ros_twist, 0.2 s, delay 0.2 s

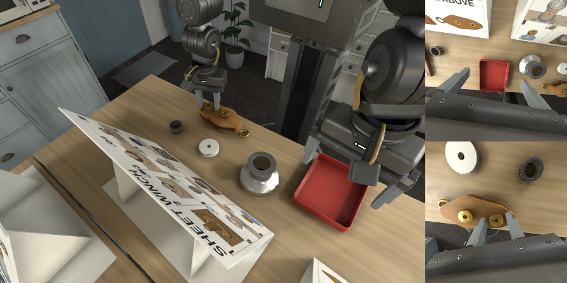R 459 -43 57, 0 0 -100, 50 -87 0, 42. L 525 372 192, 0 0 -100, 0 -100 0, 110. Base. Camera 795 387 546, -39 -50 -78, -73 68 -8

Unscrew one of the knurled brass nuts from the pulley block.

right_twist: {linear: {x: 0.002, y: -0.002, z: -0.001}, angular: {x: 0.03, y: 0.02, z: -0.03}}
right_gripper: {position: 0.000}
left_twist: {linear: {x: 0.000, y: 0.000, z: 0.000}, angular: {x: 0.00, y: 0.00, z: 0.00}}
left_gripper: {position: 0.110}
cmd_vel: {linear: {x: 0.000, y: 0.000}, angular: {z: 0.00}}
